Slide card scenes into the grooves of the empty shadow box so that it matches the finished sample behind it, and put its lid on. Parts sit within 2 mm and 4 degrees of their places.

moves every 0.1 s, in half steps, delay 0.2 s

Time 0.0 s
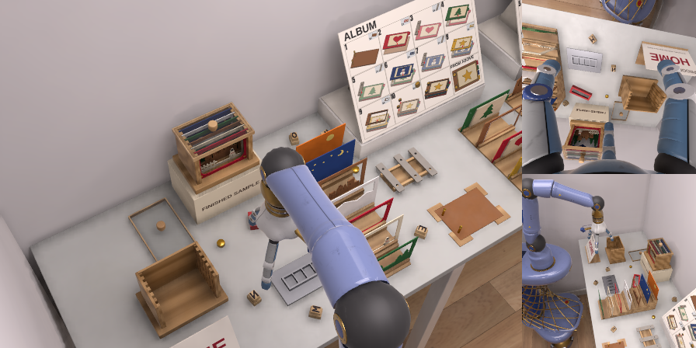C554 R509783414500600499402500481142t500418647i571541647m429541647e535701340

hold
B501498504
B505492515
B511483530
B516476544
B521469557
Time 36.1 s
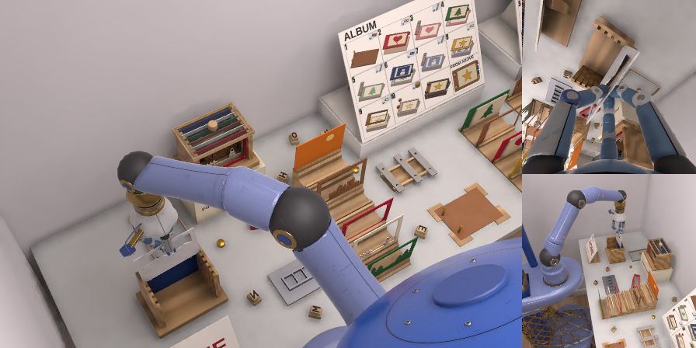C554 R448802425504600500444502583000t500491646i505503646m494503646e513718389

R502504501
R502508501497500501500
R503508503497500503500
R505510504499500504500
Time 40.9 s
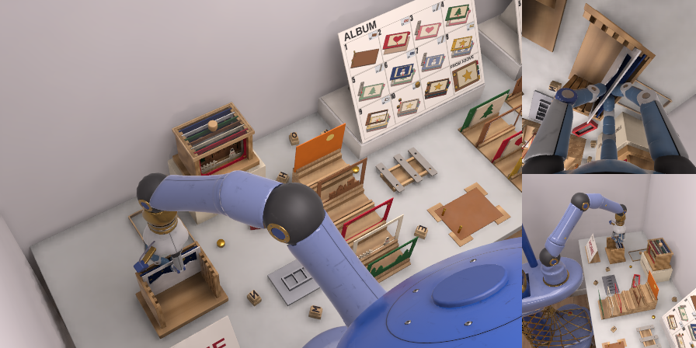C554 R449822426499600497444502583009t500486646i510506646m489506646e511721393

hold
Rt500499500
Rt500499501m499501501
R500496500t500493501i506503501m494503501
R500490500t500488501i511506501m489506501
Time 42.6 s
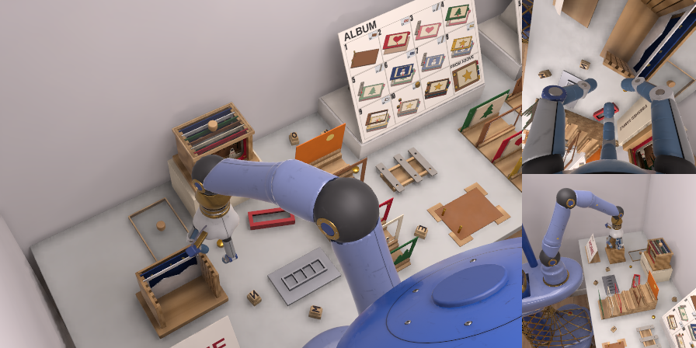C554 R481811429499600497445502583041t500471647i525515647m475514647e534707385

R600498512
R600500510
R600500510
R599498514501502498500
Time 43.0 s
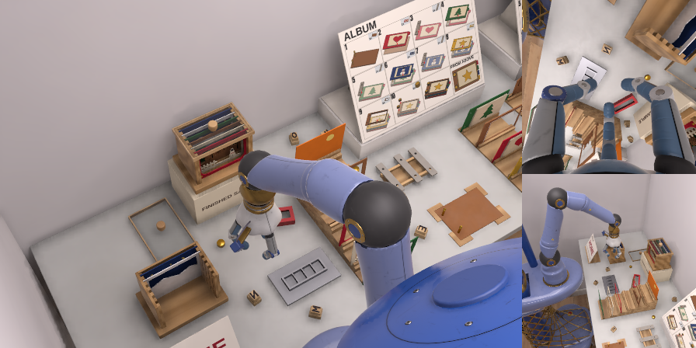C554 R502810432499600497445502584041t500471647i525515647m475514647e544703380

R598498516
R600500512499502496500
R602500511
R600500510
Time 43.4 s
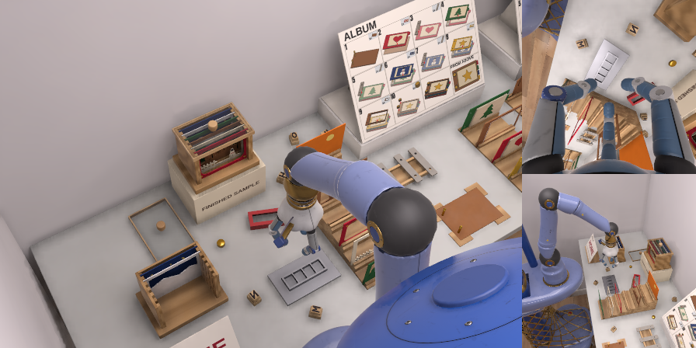C554 R524810434499600497446502584041t500471647i525515647m475514647e551701376

R602500511
R602502511
R602500511
R604500512
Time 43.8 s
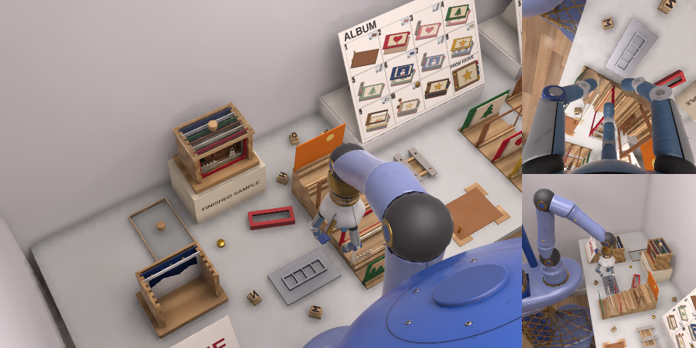C554 R545811436500600497446503584041t500471647i525515647m475514647e555701374

R598506511501502496500
R585522511
R558544510
R530564506499500497500
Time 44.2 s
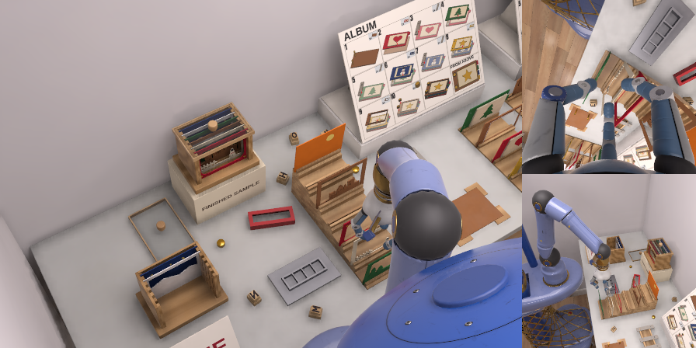C554 R566812438500600497447503585041t500471647i525515647m475514647e557701377

R507568505
R499558504
R497540501
R500524500
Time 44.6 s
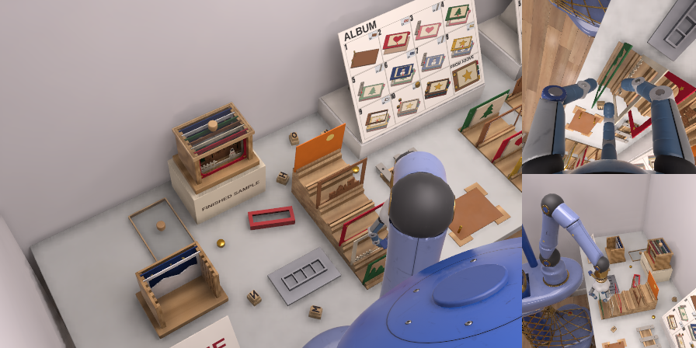C554 R572824440501600496447504585041t500471647i525514647m475514647e556705389

R500514500
hold
hold
hold
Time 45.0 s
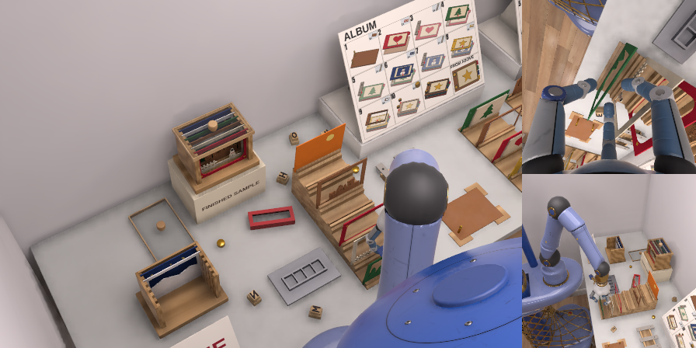C554 R572830440502600496447504585041t500471647i525514647m475514647e556706392

hold
R498498499t500503500i497498500m502499500
R498496499t500505500i496497500m504498500
Rt500505500i496497500
Rt500505500i495497500m504498500
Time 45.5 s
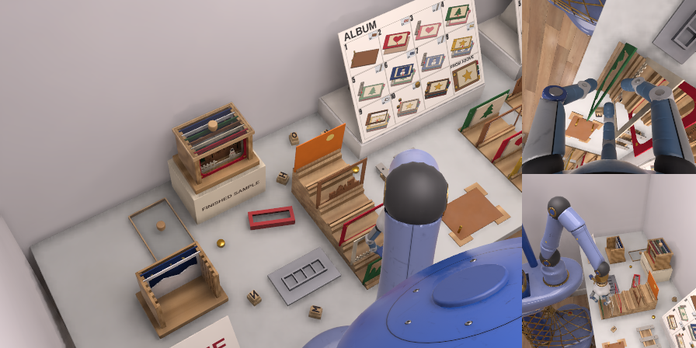C554 R571829440502600496447504585037t500474647i523513647m477514647e556705391

Rt500505500i495498500m504497500
Rt500505500i495498500m504497500
Rt500505500i495497500m504497500
Rt500505500i495497500m505498500
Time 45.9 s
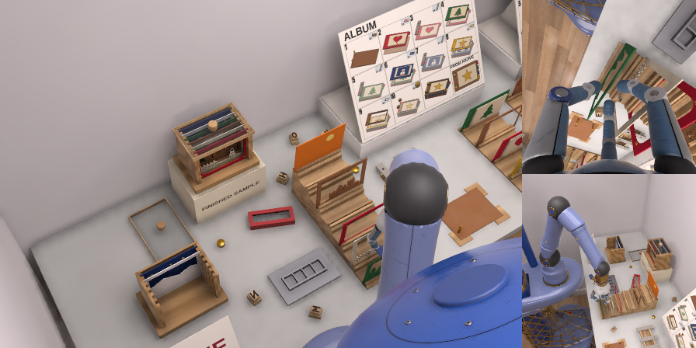C554 R571829440502600496447504585025t500480647i518510647m481511647e556705391

Rt500505500i495497500m505498500
Rt500505500i495497500m505498500
Rt500505500i495497500m505497500
Rt500505500i495497500m505497500
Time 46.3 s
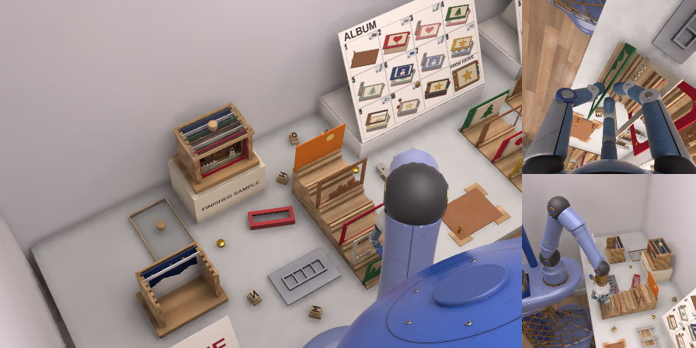C554 R571829440502600496447504585013t500486647i512507647m486508647e556705391

Rt500505500i495497500m505497500
Rt500505500i495497500m505497500
Rt500500499i499499499m505497499
Rt500503499i497498498m502498499
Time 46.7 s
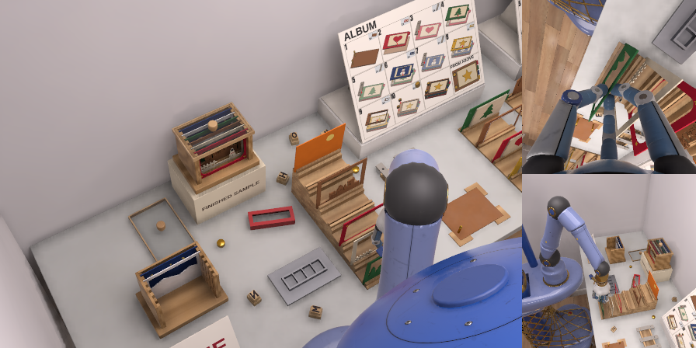C554 R571829440502600496447504585004t500490648i508505648m491506647e556705391

Rt500508496i491494494m507495495
Rt500513494i486491491m512492492
Rt500515492i483489489m516490489
Ri484489489m515490489
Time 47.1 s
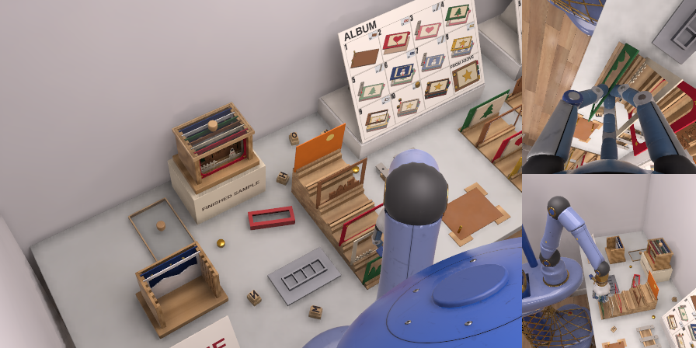C554 R571829440502600496447504585000t500492647i506505646m494505646e556705391

hold
hold
R500494500m514490490
R502486501
R502472501
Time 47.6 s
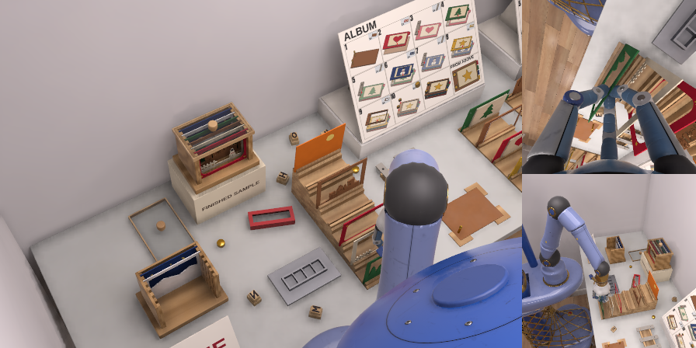C554 R571829440502600496447504585000t500492647i505504646m494504646e556705391

R502460501
R500446500
R497436501
R497420501
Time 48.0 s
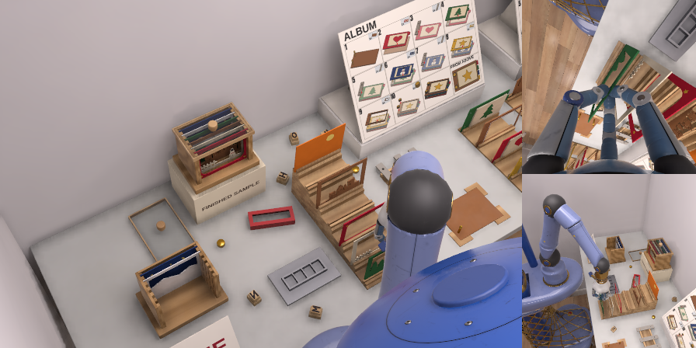C554 R572820440502600497447504585000t500492647i505504646m494504646e557703385

R496408501
R490400499
R478404496
R450424493
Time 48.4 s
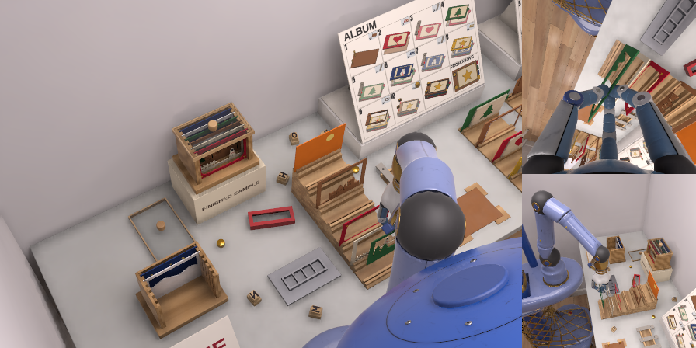C554 R570802440502600497447503585000t500492647i505504646m494504646e558700372

R421450489
R404476485500498500500
R395494484501498498500
R395502484
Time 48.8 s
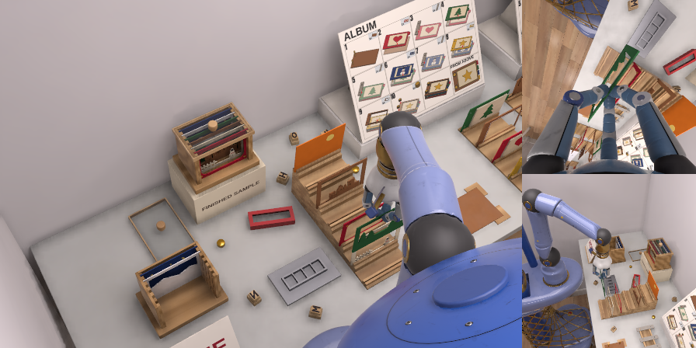C554 R556790438502600497447503585000t500492647i505504646m494504646e559700364

R395502486i484490489m515491489
R395500486
R393500483500500500500
R393500485m515491490
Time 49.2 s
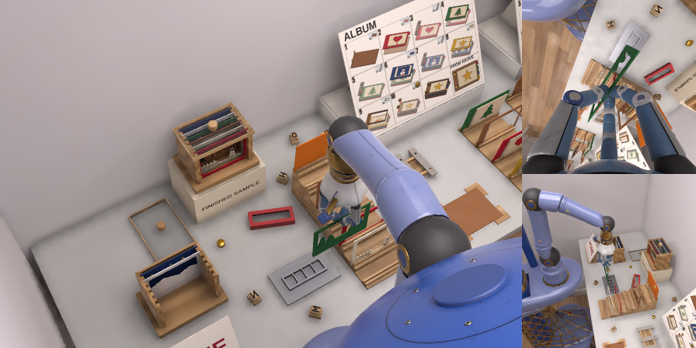C554 R534790434504600498447504585000t500492647i505504646m494504646e557700365

R393500485
R393500485502498501500
R393500485
R393500485
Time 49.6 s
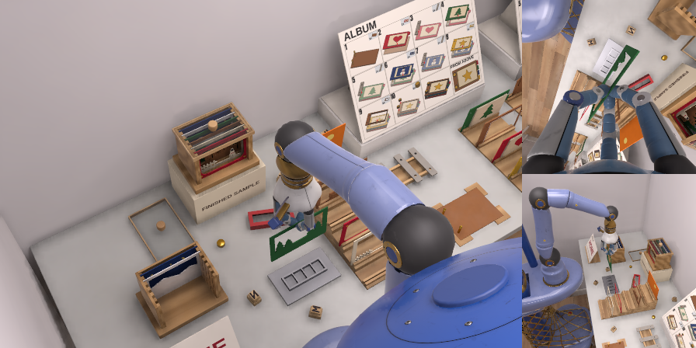C554 R512790431505600498447504584000t500492647i505504646m494504646e551700370

R395500484
R398500483
R398502483500498500500
R395504484
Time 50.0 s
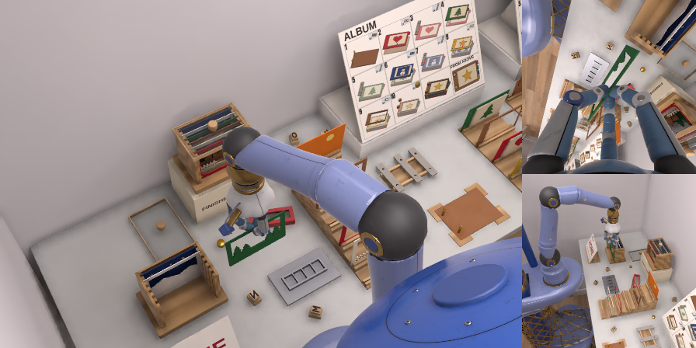C554 R490789428505600499446504584000t500492647i505504646m494504646e543703377

R393506485502500501500
R397504487
R403502487
R415504489
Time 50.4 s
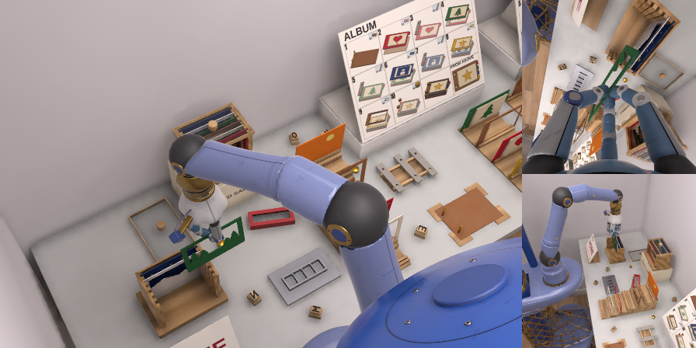C554 R467790424507600499446504584000t500492647i505504646m494504646e530708385

R429510490
R452522491
R472530496
R490526499
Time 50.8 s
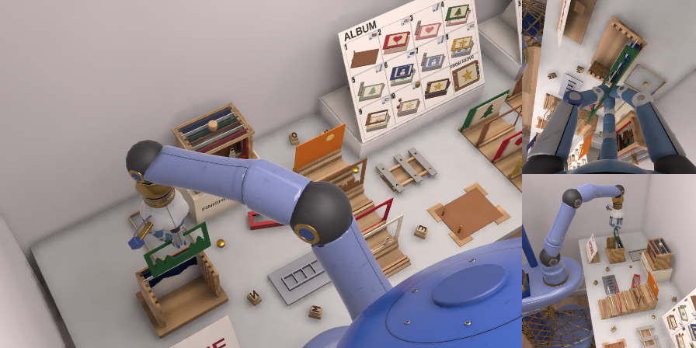C554 R452793422506600499446504584000t500492647i505504646m494504646e519714388

R497516501
R500508500
hold
hold
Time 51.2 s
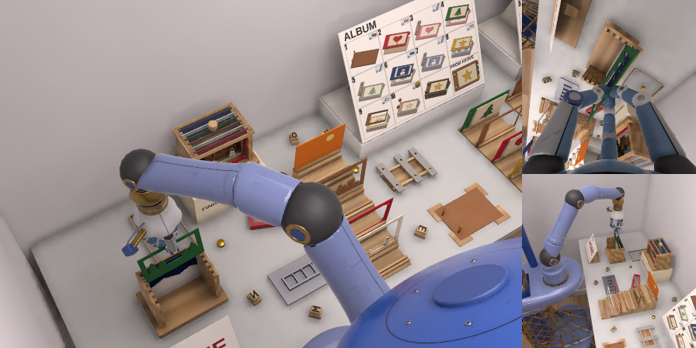C554 R451797422506600500446503584000t500492647i505504646m494504646e518715389

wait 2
R501502503498498499500
hold
R500504500
R498504499497500501500
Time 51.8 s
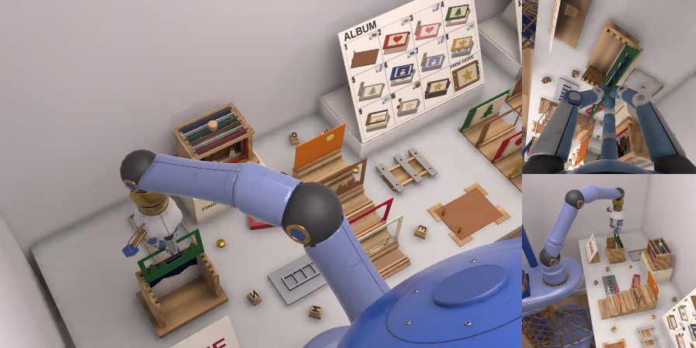C554 R451797422506600499445504584000t500492647i505504646m494504646e517716390

R498504499496498501500
R500504500
R500504500
R500504500
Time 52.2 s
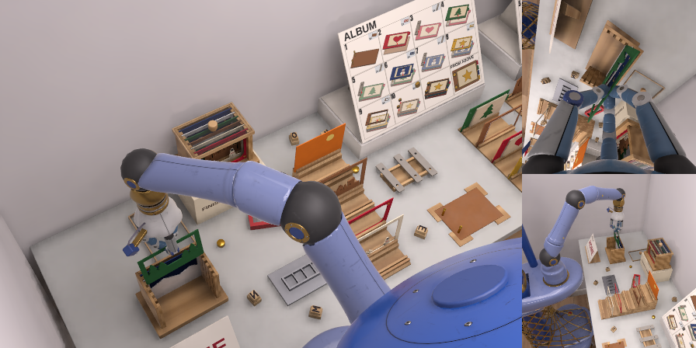C554 R451798422506600497445506583000t500492647i505504646m494504646e517716390

hold
R502502501
R502504501
R500504500
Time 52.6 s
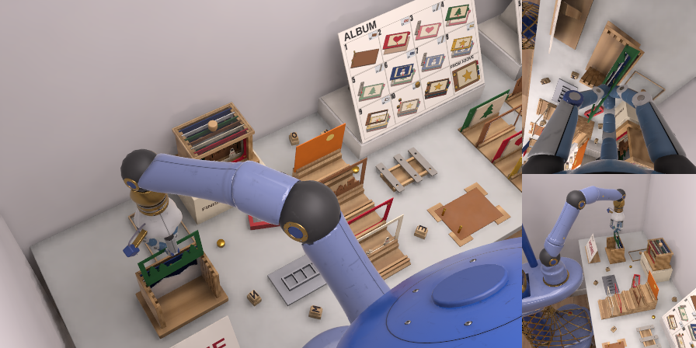C554 R451799422506600497444506583000t500492647i505504646m494504646e517716391

R498502499
R497502497
R497502497
R499504497
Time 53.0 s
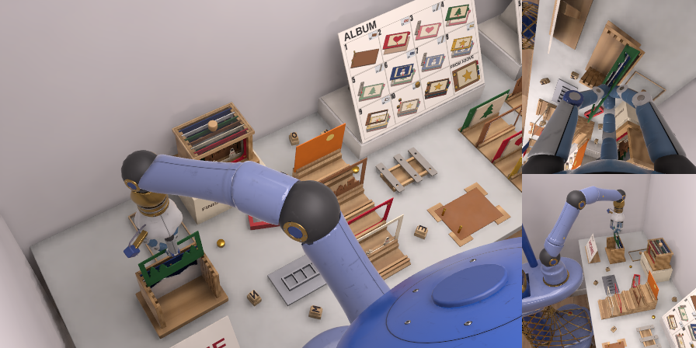C554 R450800422506600497444506583000t500492647i505504646m494504646e517716391

hold
R500502500
R500504500
hold
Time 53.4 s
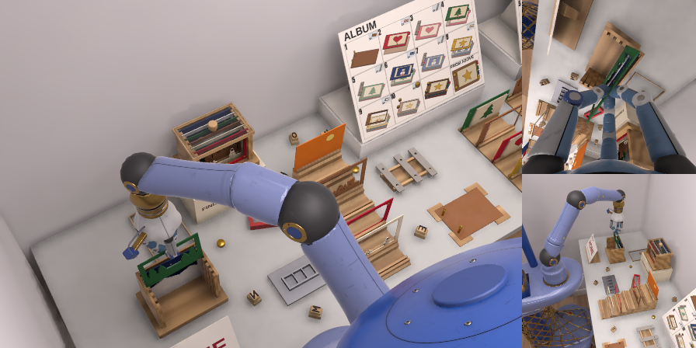C554 R450800422506600497444506583000t500492647i505504646m494504646e516717391

R502504501499500502500
R504506501
R506508502499500504500
R503508503497500503500
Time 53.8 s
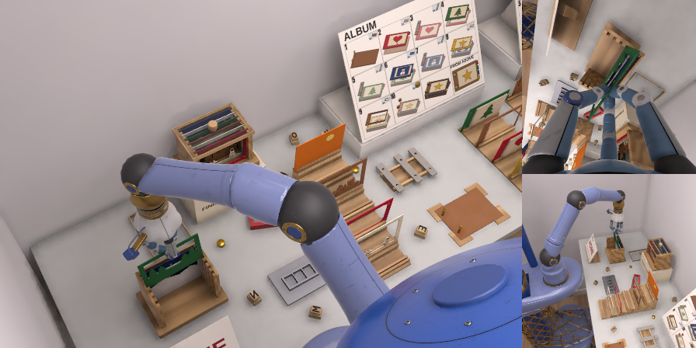C554 R450801422505600497444505583000t500492647i505504646m494504646e517716391

R503508503497500503500
R503510503
R506510502499500504500
R506510502499500504500
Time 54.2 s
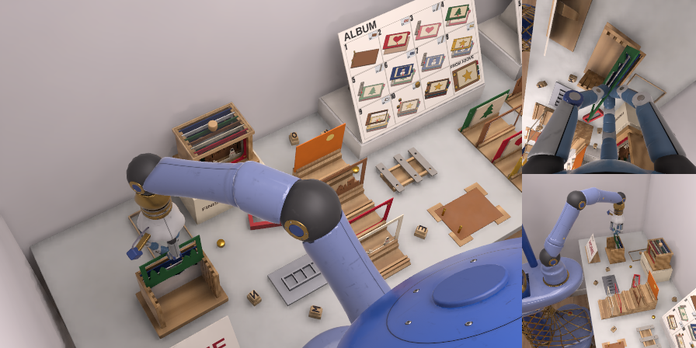C554 R451803422503600495444506583000t500492647i505504646m494504646e518716392

R503510503
R499512502499500502500
R499514502
R500512500
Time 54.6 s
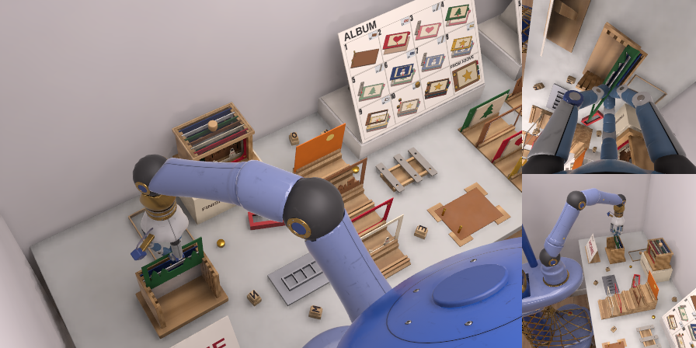C554 R452806423501600494444505583000t500492647i505504646m494504646e518716392

R500510500
R500510500
R502510501
R502510501
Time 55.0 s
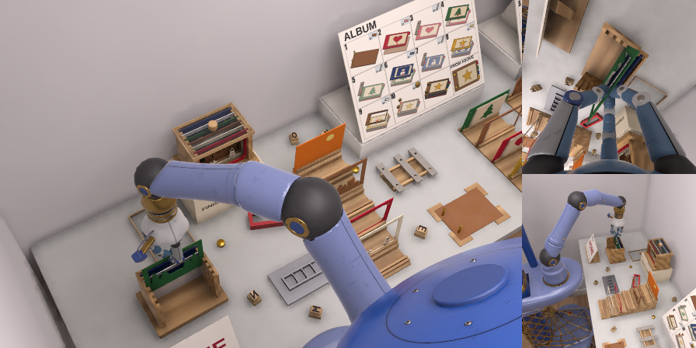C554 R451808423501600494444505583000t500492647i505504646m494504646e518717393

R502510501
R502512501
R500512500
R501512498
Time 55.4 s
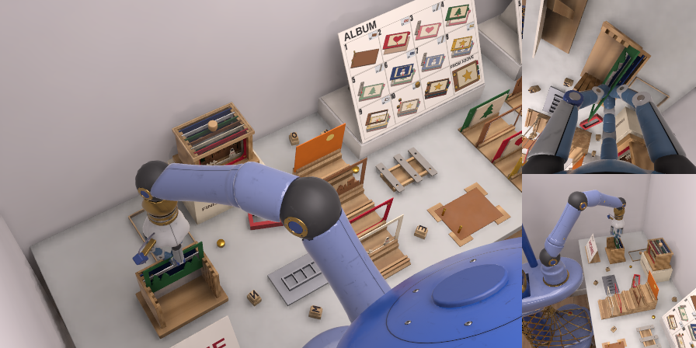C554 R452811423500600494444505583000t500492647i505504646m494504646e517717393

R501512498
R502510501
R502512501
R500498500
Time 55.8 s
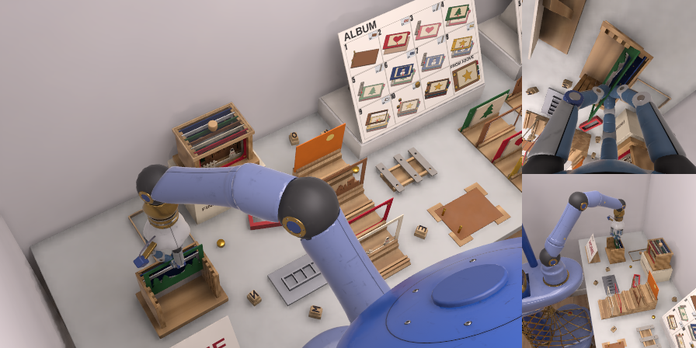C554 R452813423500600494444505583000t500492647i505504646m494504646e517718394

hold
hold
R500498500
hold
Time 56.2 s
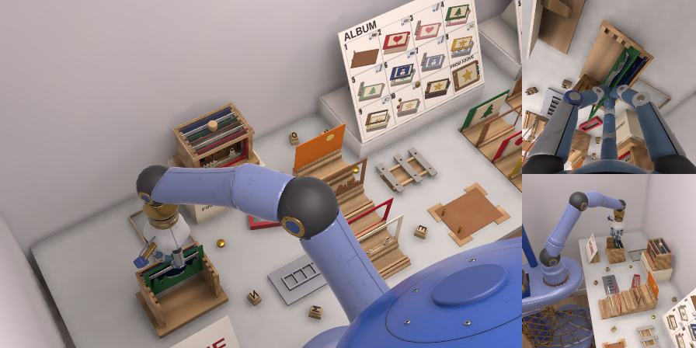C554 R452813423501600494444505583000t500492647i505504646m494504646e517718394

hold
R500500500
R500504500
R500508500
R498510499
R498510499
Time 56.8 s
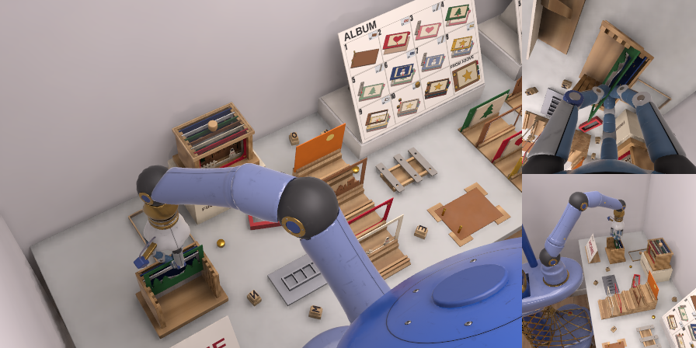C554 R452814423500600494444505583000t500492647i505504646m494504646e516718394

R500510500
R501512498
R500512500
R500512500
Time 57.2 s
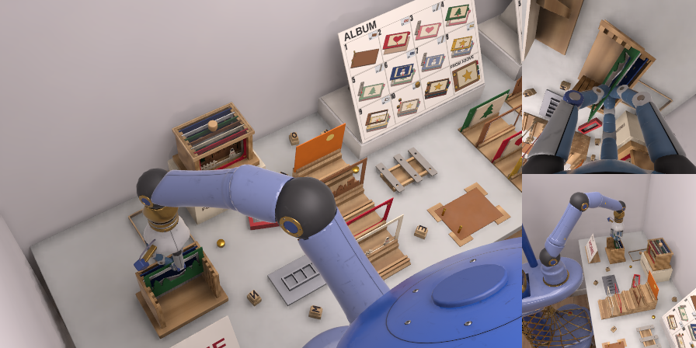C554 R451816423501600494444505583000t500492647i505504646m494504646e516719394

R500512500
R500512500
R500510500
R502510501
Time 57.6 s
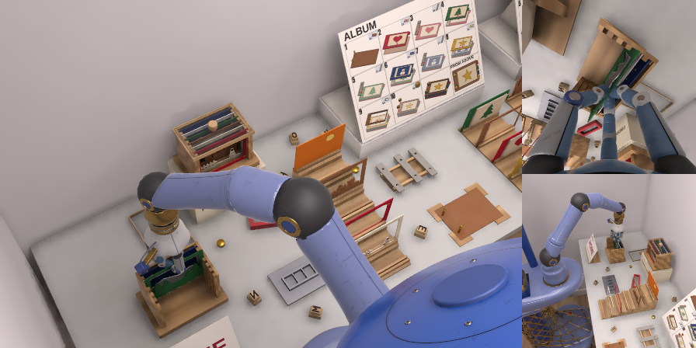C554 R451819423501600494444505583000t500492647i505504646m494504646e515720395

R502508501
R502506501
hold
hold
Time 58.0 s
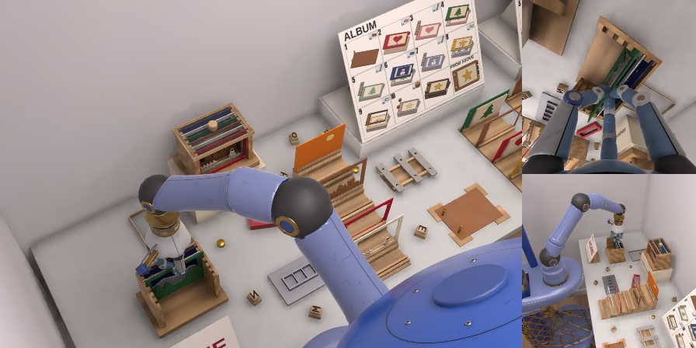C554 R451821423500600494444505583000t500492647i505504646m494504646e514720395

Rt500512493i486490490m513491491
Rt500506497i493496496m506496496
Rt500499500i500501500m499500500
Ri501501500m499501500
Rt500498500i502500500m499501500
Rt500498499i502500499m499500499
Rt500496500i503501500m497501500
Rt500495500i506502500m495502500
Rt500497500i507502500
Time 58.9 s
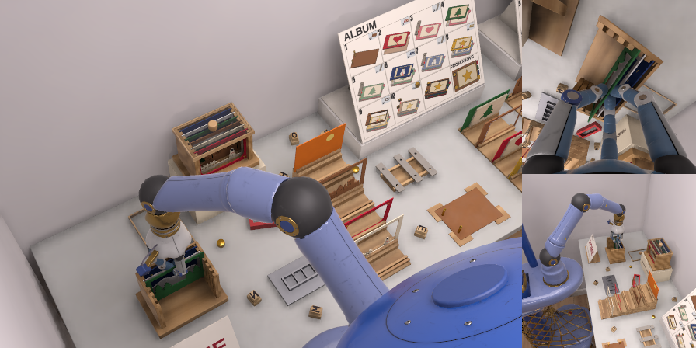C554 R452821423500600494444505583004t500489647i507506646m492506646e514720395

Ri504501500m497501500
hold
hold
R498492499t500496500i503502500m496502500
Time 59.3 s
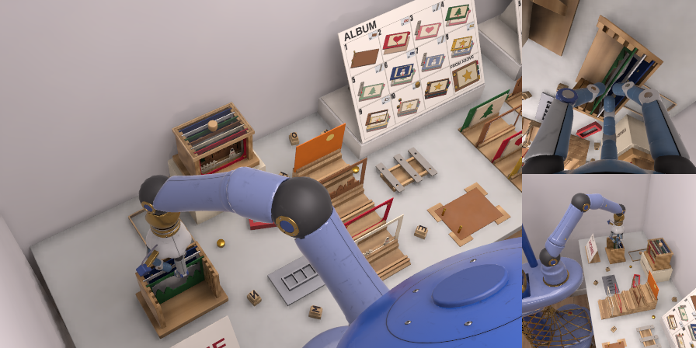C554 R452821423501600494444505583014t500485647i513508646m488508646e514720395

R498484499t500490500i508504500m491504500
R500472500t500485500i513507500m487507500
R502460501t500487500i512507500m488507500
R505446504
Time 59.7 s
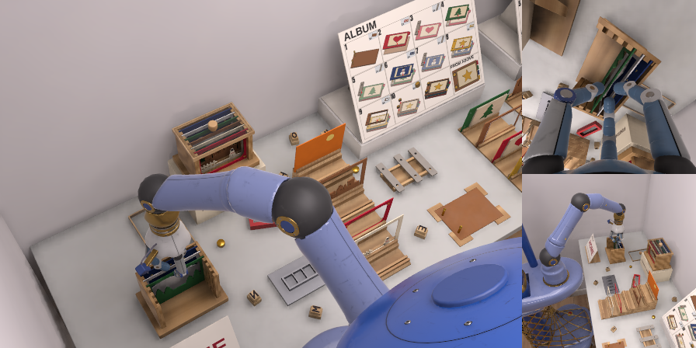C554 R451819423500600494444505583025t500479647i517510646m483510646e515719394

R514436509
R537440522
R559452536
R575472546
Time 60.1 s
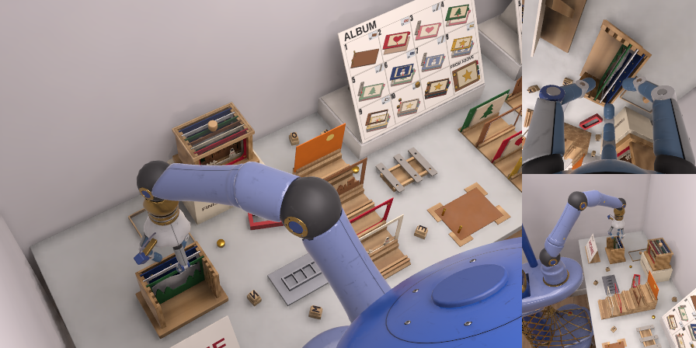C554 R453807424500600494444505583047t500469647i527516646m473516646e521715392

R581490548501502498500
R584498551
R583498553
R583498553
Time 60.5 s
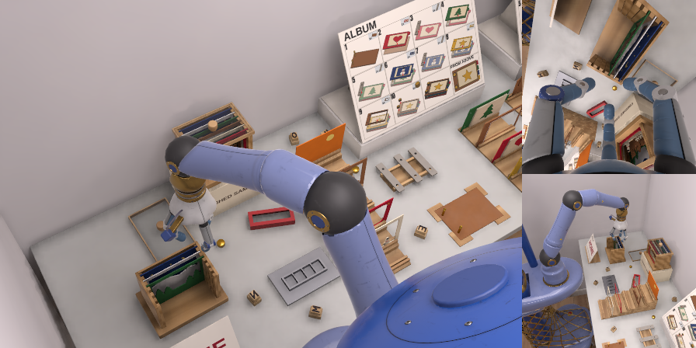C554 R469802433500600495445505583047t500469647i527516646m472516646e530711392

R581500552501502498500
R583500553
R585504554
R585502554
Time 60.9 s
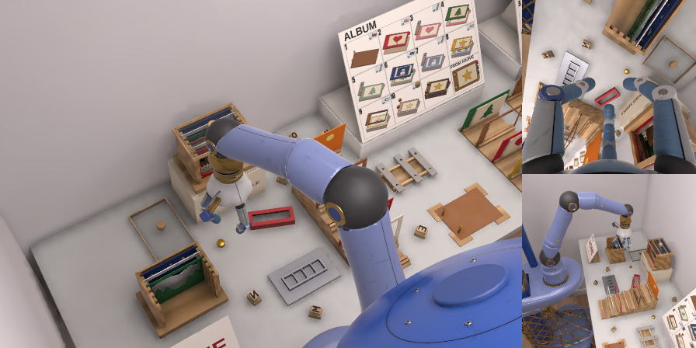C554 R487802445500600495446504584047t500469647i527516646m472516646e536709393

R585500554
R584498555503502499500
R582500557
R582498557
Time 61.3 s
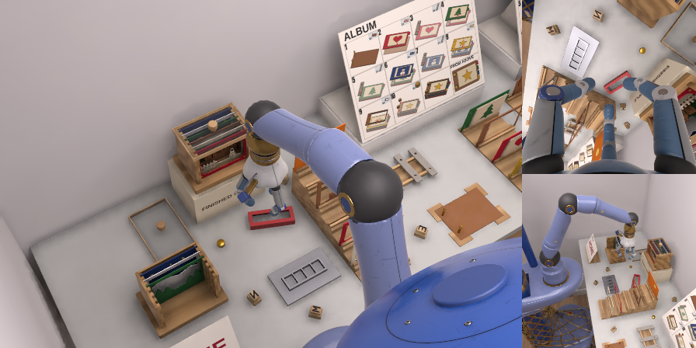C554 R505802456500600495446505584047t500469647i527516646m472516646e542709396

R584496555
R585496554
R584498551
R583500553503502499500
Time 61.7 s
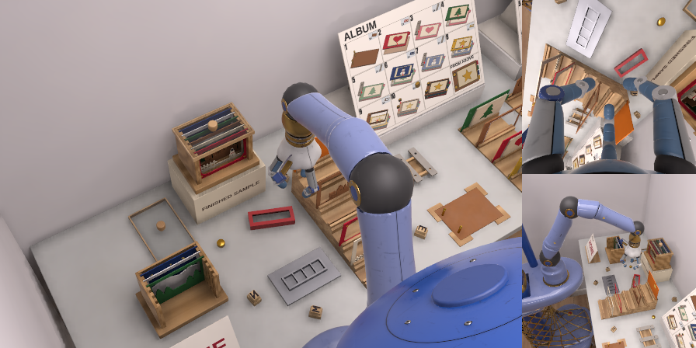C554 R523802468501600496446504584047t500469647i527516646m472516646e546710401

R581504552
R564520542501500498500
R545538529
R524546515
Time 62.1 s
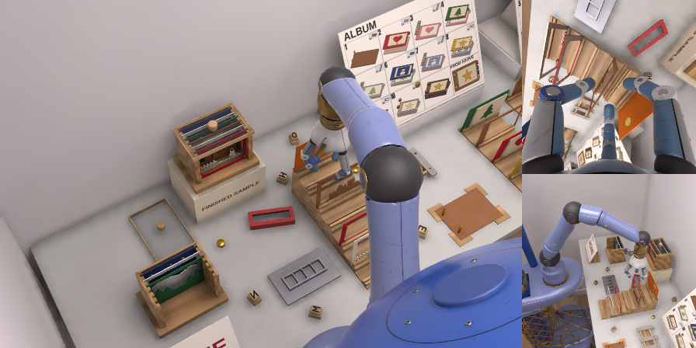C554 R540802479501600496447504585047t500469647i527516646m472516646e550714408

R509544503
R503532499
R500520500
hold
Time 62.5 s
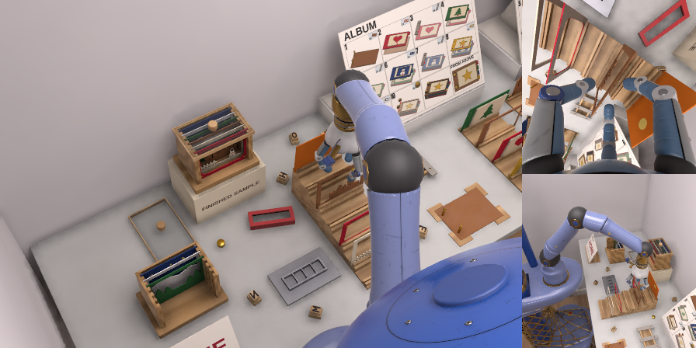C554 R545812482501600496447504585047t500468647i527516646m472516646e551717412

hold
hold
hold
Rt500503500i498499500m501499500
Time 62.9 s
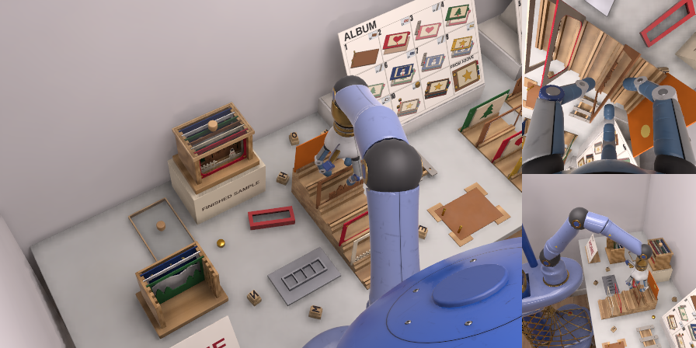C554 R545813482501600496447504585047t500469647i527516646m472516646e551717412

Rt500505500i496497500m503498500
R500500500t500505500
Rt500505500i496497500m503498500
Rt500505500i496498500m503498500
Rt500505500i496498500m503498500
Rt500505500i496498500m503498500
